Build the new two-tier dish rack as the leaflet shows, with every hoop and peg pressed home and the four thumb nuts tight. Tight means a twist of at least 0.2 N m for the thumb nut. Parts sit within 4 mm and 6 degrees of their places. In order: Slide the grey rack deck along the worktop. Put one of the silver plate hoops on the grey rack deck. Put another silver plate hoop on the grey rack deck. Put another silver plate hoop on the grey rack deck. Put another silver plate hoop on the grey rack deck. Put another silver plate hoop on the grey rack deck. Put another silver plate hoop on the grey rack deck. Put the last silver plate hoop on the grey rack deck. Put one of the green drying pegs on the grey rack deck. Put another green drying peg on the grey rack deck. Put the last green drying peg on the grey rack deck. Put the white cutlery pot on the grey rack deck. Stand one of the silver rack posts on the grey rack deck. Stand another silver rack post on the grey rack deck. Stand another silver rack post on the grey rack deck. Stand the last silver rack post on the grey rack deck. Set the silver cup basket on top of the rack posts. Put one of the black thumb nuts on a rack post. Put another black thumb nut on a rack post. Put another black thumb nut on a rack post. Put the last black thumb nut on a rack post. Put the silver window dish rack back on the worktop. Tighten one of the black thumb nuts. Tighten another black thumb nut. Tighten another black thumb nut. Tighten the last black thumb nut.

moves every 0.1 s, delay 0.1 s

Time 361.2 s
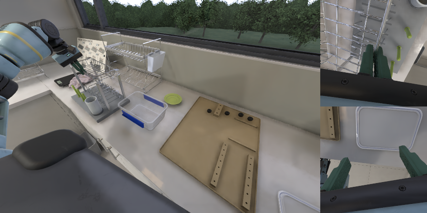C543 R615564245500600500597500474089e634539176 L390571397518596522441528425005e384536310 E526543

L497507500
L498505500
L499505500
L499506500
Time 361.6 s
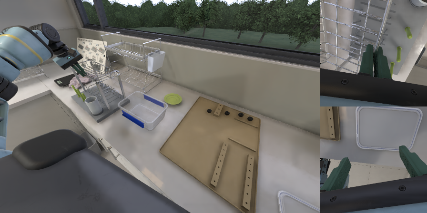C543 R615564245500600500597500474089e634539176 L390574397519596522441529425005e383537310 E526543

L499508500501500501500
L500508500
L500506499
hold
